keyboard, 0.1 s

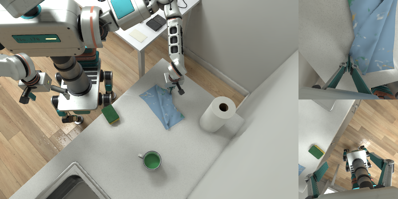R -443 863 395, 0 100 0, -100 0 -4, 144. L 134 1067 545, -2 100 9, -98 0 -19, 1. Camera 1085, 1 91 41, 100 -1 0

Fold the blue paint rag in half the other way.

L> a3 r10
